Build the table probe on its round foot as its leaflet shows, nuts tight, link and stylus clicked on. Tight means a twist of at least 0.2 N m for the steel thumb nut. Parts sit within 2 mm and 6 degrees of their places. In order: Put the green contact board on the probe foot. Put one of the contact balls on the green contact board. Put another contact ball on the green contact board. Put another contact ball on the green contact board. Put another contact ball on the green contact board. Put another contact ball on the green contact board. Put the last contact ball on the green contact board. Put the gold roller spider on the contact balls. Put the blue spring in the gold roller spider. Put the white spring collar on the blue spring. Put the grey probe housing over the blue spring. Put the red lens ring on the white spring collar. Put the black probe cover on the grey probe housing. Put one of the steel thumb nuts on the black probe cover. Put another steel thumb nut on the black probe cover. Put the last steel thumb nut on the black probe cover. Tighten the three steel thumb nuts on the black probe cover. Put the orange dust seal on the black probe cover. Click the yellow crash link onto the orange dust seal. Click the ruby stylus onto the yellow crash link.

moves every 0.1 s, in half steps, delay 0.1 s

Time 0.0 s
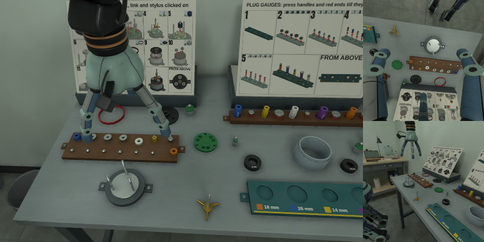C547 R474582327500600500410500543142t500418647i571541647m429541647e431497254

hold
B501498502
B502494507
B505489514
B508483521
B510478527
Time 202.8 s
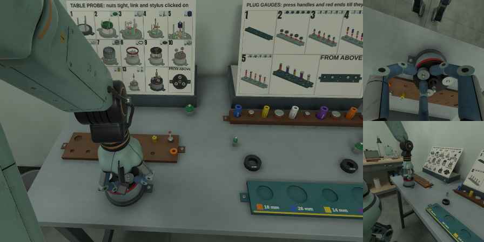C547 R466629321500600500403500525028t500478632i519511633m481511632e469498267

Rt500504500i496498500m499500500
Rt500501499i496498498m504497498
Rt500508495i488493491m513493491
Rt500510492i485491487m517490487
Rt500510493i486491489m516491489
Rt500511493i485491488m516491488
Rt500512492i483490486m518490486
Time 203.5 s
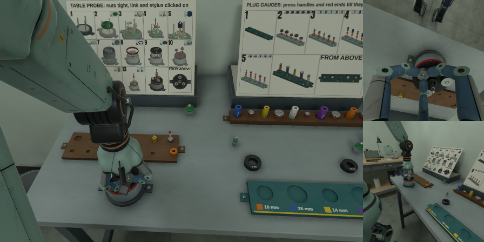C547 R466629321500600500403500523019t500482632i514508632m484509632e469498267

R500500500500506500500t500514490i481489484m520489484
R500500500500534500500i480488483m521488483
R500500500500566500500
R500500497500582500500t500513491i481490485m518488486
R500500497500580500500t500510493i484492488m514490489
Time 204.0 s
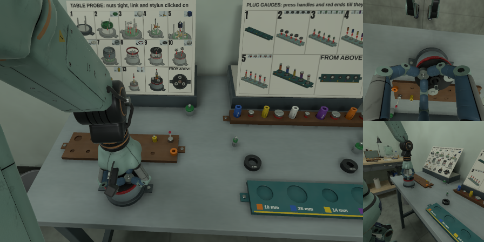C547 R466629321500600500416500553019t500483632i515507632m485510632e469498267

R500500497500550500500t500504498i494497497m505496497
R500502497500518500500t500499500i500501500m499500500
Rt500497500i502503500m496500500
Rt500496500
hold
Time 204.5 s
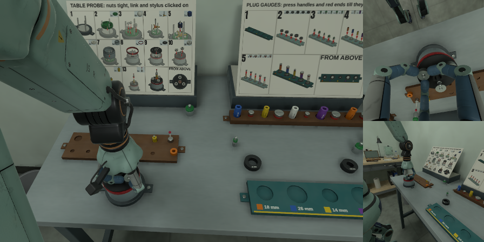C547 R466629321500600500435500576023t500481632i517508632m484512632e469498267

hold
hold
R500500500500494500500
R500500500500464500500
R500500500500432500500m500500499
R500500500500418500500
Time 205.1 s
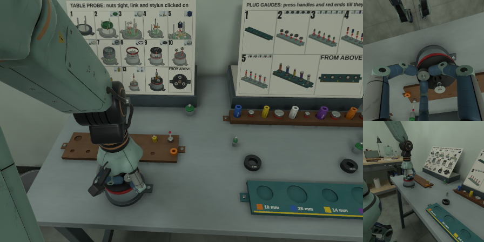C547 R466629320500600500427500568026t500479632i518509632m482512632e469498267

R500500500500420500500t500505501i496499501m503497501
R500500500500452500500i496499500m503497501
R500500500500484500500i495498500
Rt500499500i498499500m499501500
Rt500505496i492495494m509495494
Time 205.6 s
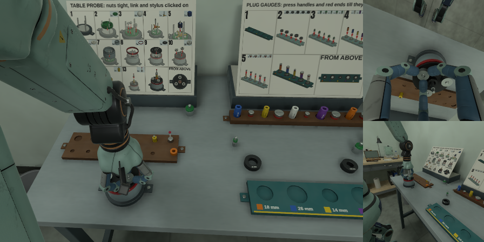C547 R467629321500600500403500522021t500482633i515509633m483510633e469498267

Rt500512491i484491487m517491487
Rt500515490i482489484m520489484
Rt500511493i485492489m516491489
hold
Rt500512492i483491487m518490487
R500500500500506500500t500514491i482490485m520489485
R500500500500534500500t500516489i480488482m521488482
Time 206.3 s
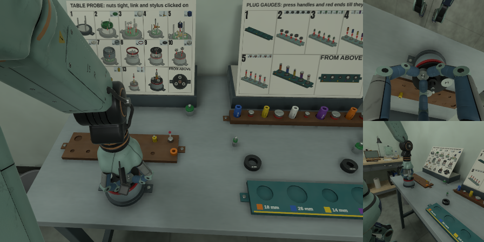C547 R466629321500600500403500523019t500483632i514508632m484509632e469498267

R500500500500562500500
R500502500500576500500i478489482m520486482
R500502500500574500500i477491482
R500502500500546500500i476494482m518482483
R500502500500518500500
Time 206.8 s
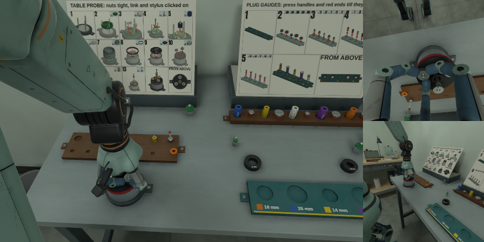C547 R466629321500600500429500570020t500483632i517503632m487514632e469498267

Ri474496482m515479483
hold
Rt500512492i480494486m514485486
Rt500504498i492499497m505494497
Rt500499500i501500500m499501500
Rt500497500i503502500m497502500
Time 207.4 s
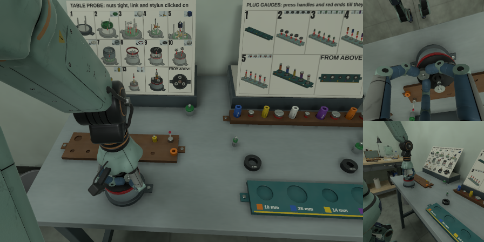C547 R466629321500600500432500573020t500483632i517503632m488514632e469498267

Rt500495500i504502500m496502500
hold
R500500500t500498500i502503500m498500500
Ri500504500m498497500
R500496500i499505500m498496500
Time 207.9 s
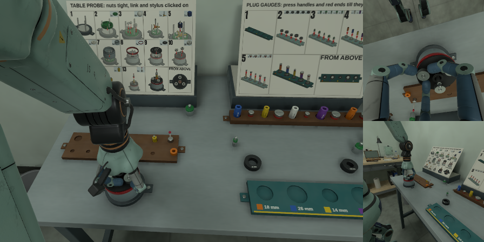C547 R466630321500600500432500573029t500478632i521505632m484516632e469498267

R500476500m498496501
R504456504500502500500t500496501i502505501m495499501
R521450524500508500500
R539456548499514501500i502503500
R552490567499518501500
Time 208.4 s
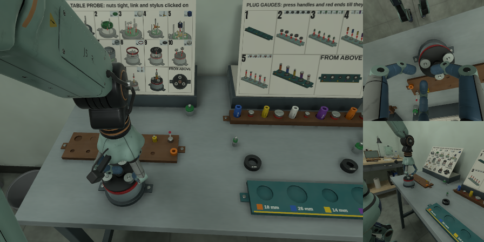C547 R469620324500600500435500576034t500475633i522512633m479513633e470497262

R559526577500520500500
R565544577500522497500
R565548574501522499500
R559556568501520499500
R553564563501518499500
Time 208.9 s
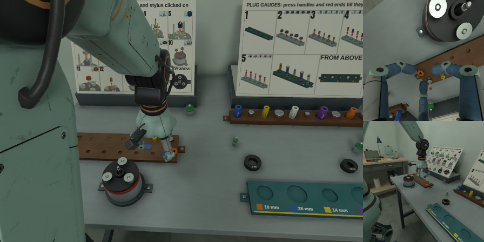C547 R486628344499600500451500587036t500474633i522513632m478513633e475504280

R535566544501512499500
R518562524501506499500
R506548509
R500534500
R500518500
